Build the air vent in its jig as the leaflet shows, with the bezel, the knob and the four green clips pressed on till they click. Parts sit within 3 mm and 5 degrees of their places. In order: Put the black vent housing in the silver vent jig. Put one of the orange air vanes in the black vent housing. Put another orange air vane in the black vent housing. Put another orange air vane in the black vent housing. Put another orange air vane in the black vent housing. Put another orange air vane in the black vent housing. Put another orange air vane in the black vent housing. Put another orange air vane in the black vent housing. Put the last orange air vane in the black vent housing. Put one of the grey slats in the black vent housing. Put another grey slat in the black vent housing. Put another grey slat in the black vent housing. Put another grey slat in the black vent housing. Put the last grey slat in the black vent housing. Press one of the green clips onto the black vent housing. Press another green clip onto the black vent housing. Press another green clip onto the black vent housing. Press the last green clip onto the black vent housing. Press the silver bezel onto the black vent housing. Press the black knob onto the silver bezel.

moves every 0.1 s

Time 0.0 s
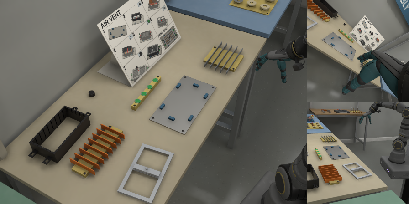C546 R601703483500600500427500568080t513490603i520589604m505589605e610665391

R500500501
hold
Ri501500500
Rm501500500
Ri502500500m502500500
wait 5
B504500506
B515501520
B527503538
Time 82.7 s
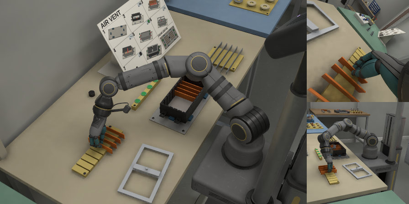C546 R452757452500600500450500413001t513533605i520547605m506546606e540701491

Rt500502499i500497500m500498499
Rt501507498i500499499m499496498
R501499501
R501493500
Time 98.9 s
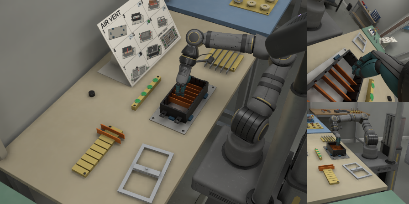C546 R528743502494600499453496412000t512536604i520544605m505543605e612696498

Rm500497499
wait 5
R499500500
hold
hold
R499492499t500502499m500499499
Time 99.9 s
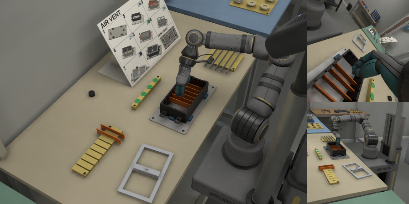C546 R528744502494600499453496412000t513536604i519544605m505543605e612697498

R496486498t500498500i500503500m500503500
R483485490t500493500i501506500m500507500
R467490482t500492500i501507500m500508500
R453495473500500499500
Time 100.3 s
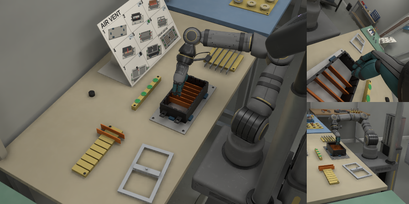C546 R524740500495600499453496412006t512531604i520549605m505549605e609695499

R444498468500501499500
R440500465500501499500
R438501464500501499500
R437501464501501499500
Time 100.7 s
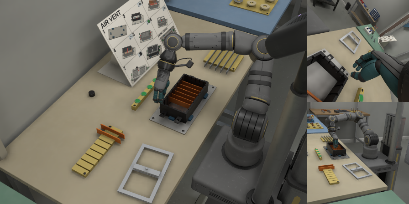C546 R508740491496600499452497412011t512527604i520552605m505552605e594692502

R437501463
R437501463501502500500
R437501463500502500500
R437501463500501499500
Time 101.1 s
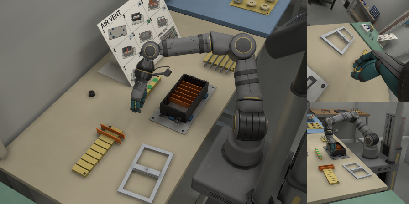C546 R485740479498600499451498413012t513527604i520552605m505552605e575690502

R437502464500501499500
R438506464
R442511467501501500500
R457523475501501500500
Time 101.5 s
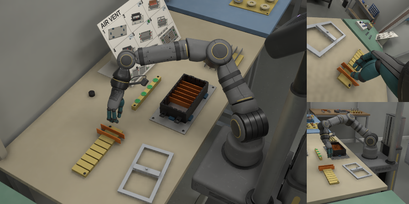C546 R466741468500600499451499413012t513527604i520552605m505552605e554693497

R473533484
R487536493
R495533498
R498527499
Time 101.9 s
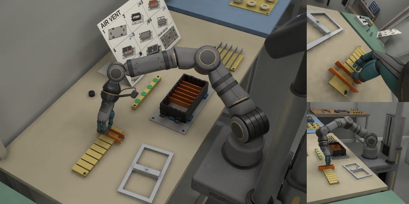C546 R459752464500600500450500413012t513527604i520552605m505552605e547698496

R499520500e498511506
R500513500e499507504
hold
hold
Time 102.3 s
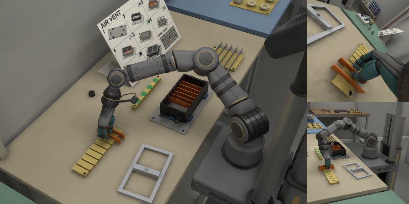C546 R459757463500600500450500413012t513527604i520552605m505552605e546700497

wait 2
R500500501
hold
R501500501
R501500501
R501500502t500504500i500496500m500495500
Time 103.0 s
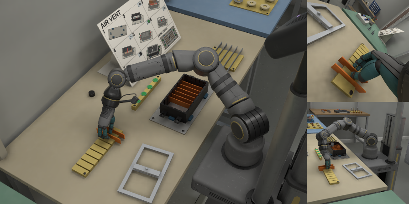C546 R459757464500600500450500413011t513527604i520552605m505551605e546700497

hold
Ri500496500m500495500
Rt500504500i499496500m500495500
Ri500496500m500495500
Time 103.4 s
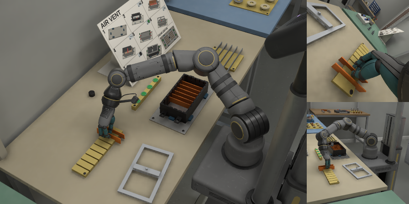C546 R459757464500600500450500413002t513532604i520546605m506546606e547701497

Rt500504500i500495500m500499499
Rt500501500i500498500m500498499
Rt500504498i499499499m499497498
R501496500
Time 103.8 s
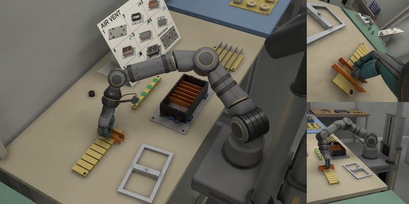C546 R459757464500600500450500413000t513532604i520545605m505545606e547701497

R501489500
R501477500t501503499m500497499
R500464501
R508456504
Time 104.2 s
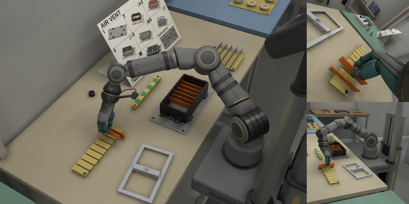C546 R459750464500600500450500413000t513532604i520546605m505544605e547698496

R522455510499500500500
R538463519
R552475525
R560485529499500500500e560485516
